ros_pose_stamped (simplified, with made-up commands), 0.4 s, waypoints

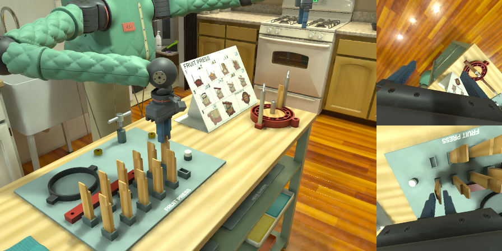R 782 -465 131, 0 0 -100, 6 -100 0, 20. L 810 491 363, 0 0 -100, 51 -86 0, 110. Base. Camera 1396 -1097 615, -57 69 -45, 77 63 0
right_pose: {position: {x: 0.7818, y: -0.4654, z: 0.1313}, orientation: {x: 1.000, y: 0.029, z: -0.001, w: 0.000}}
right_gripper: {position: 0.0197}
left_pose: {position: {x: 0.8099, y: 0.4908, z: 0.3630}, orientation: {x: -0.965, y: -0.262, z: -0.001, w: 0.002}}
left_gripper: {position: 0.1100}
base: {forward: 0.0000, left: 0.0000, turn_left: 0.000}

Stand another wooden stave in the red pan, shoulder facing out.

right_pose: {position: {x: 0.7818, y: -0.4661, z: 0.1396}, orientation: {x: 1.000, y: 0.029, z: -0.001, w: 0.000}}
right_gripper: {position: 0.0000}
left_pose: {position: {x: 0.8096, y: 0.4908, z: 0.3633}, orientation: {x: -0.965, y: -0.262, z: -0.001, w: 0.002}}
